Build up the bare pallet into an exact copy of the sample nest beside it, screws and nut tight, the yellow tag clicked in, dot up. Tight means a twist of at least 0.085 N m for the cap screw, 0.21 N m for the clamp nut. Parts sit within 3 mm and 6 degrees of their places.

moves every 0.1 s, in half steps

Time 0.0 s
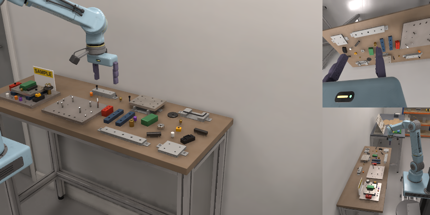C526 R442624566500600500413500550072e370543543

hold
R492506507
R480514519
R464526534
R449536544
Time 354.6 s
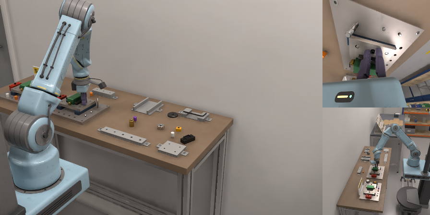C526 R415675620500600500508500400012e430566564

R505500502500398500500
R505498502500400500500
R504500505500410500500
R504502505500428500500
R501500502500458500500
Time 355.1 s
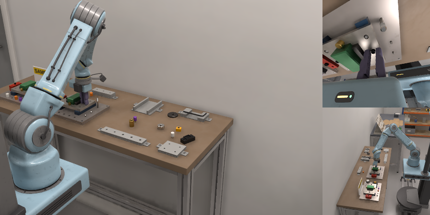C526 R417675621500600501581500442012e439570563

hold
R500500500
hold
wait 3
R499500503
R498500505500500500487
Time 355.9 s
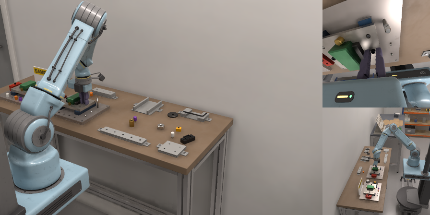C526 R417675621500600501584500446012e439570563

R497500503
hold
hold
hold
hold
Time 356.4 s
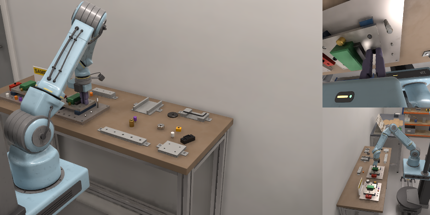C526 R416675622500600501584500446008e439571564

hold
hold
R500500500500504500500
R497500499500530500500
R497500497500560500500
R497500497500582500500
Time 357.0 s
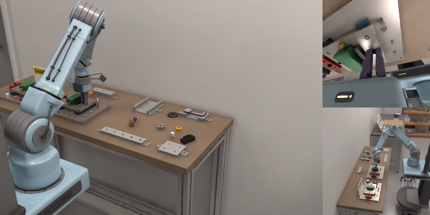C526 R416675622500600501570500429008e437569564

R497500497500596500500
R495500498500602500500
R495498498500604500500
R496498500500604500500e471492503
R494498500500604500500
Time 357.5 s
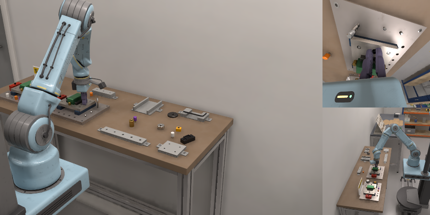C526 R415675621500600500484500401008e428566565

R494498500500602500500
R494498502500602500500
R494500502500604500500
R495500504500604500500
R495500504500604500500
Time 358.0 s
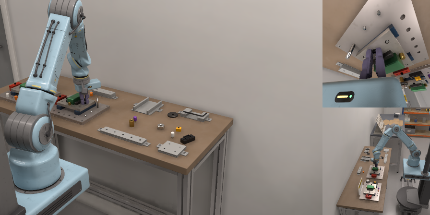C526 R414675622500600500409500458008e419564566

R498500505500602500500
R498498505500602500500
R498498505500602500500
R500498504500602500500
R500498506500602500500
